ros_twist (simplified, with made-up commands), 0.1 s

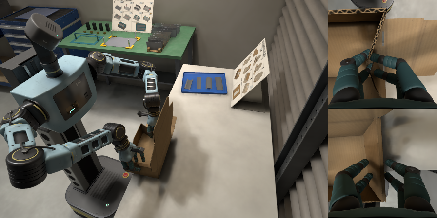R 450 -97 864, 28 3 -96, 8 -100 0, 34, tips 19 -37 131, 19 14 131, -19 11 133, -19 -31 132. L 433 143 833, 0 -1 -100, -10 99 -1, 0, tips 18 -17 115, 19 -31 134, -19 -26 134, -19 -11 112. Base. Camera 816 -522 1687, -33 66 -67, 92 40 -6

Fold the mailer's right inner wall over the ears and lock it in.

right_twist: {linear: {x: -0.007, y: 0.001, z: -0.067}, angular: {x: -0.04, y: 0.25, z: -0.02}}
right_gripper: {position: 0.035}
right_thumb: {thumb_x: 0.000, thumb_y: 0.000, thumb_z: 0.000}
right_index: {index_x: 0.000, index_y: 0.000, index_z: 0.000}
right_middle: {middle_x: 0.000, middle_y: 0.000, middle_z: 0.000}
right_ring: {ring_x: 0.000, ring_y: 0.000, ring_z: 0.000}
left_twist: {linear: {x: 0.000, y: 0.000, z: 0.000}, angular: {x: 0.00, y: 0.00, z: 0.00}}
left_gripper: {position: 0.000}
left_thumb: {thumb_x: 0.000, thumb_y: 0.000, thumb_z: 0.000}
left_index: {index_x: 0.000, index_y: 0.000, index_z: 0.000}
left_middle: {middle_x: 0.000, middle_y: 0.000, middle_z: 0.000}
left_ring: {ring_x: 0.000, ring_y: 0.000, ring_z: 0.000}
cmd_vel: {linear: {x: 0.000, y: 0.000}, angular: {z: 0.00}}
